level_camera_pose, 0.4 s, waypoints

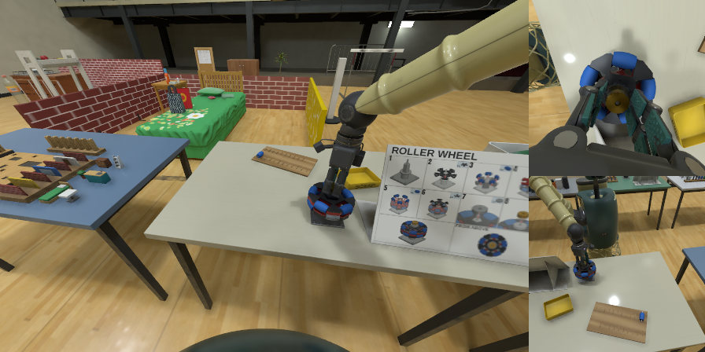R 221 356 429, 0 100 0, 54 0 84, 42. Base. Camera 494, 0 60 80, 100 0 0
R555589357500600500554500584042 B500500500

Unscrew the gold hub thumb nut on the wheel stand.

R556589357500600500486500599024
